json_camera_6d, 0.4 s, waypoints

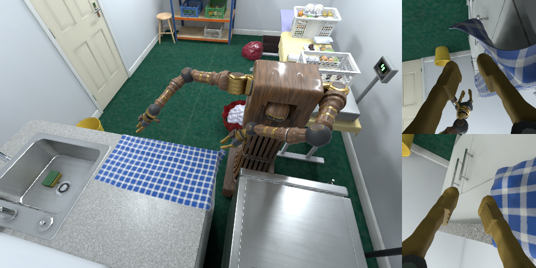R -413 -34 1216, -64 53 56, 12 79 -60, 28. L 133 64 1088, -64 43 64, -6 80 -60, 23. Camera 1796, -4 -61 -79
{"right": {"position": [-0.413, -0.034, 1.216], "rotation": [0.762, 0.319, 0.564, 0.118, 0.788, -0.604], "gripper": 0.028}, "left": {"position": [0.133, 0.064, 1.088], "rotation": [0.770, 0.422, 0.479, -0.061, 0.796, -0.603], "gripper": 0.023}}

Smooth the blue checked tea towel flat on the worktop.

{"right": {"position": [-0.404, -0.050, 1.206], "rotation": [0.768, 0.334, 0.546, 0.101, 0.779, -0.618], "gripper": 0.042}, "left": {"position": [0.148, 0.049, 1.080], "rotation": [0.766, 0.434, 0.474, -0.070, 0.790, -0.609], "gripper": 0.042}}
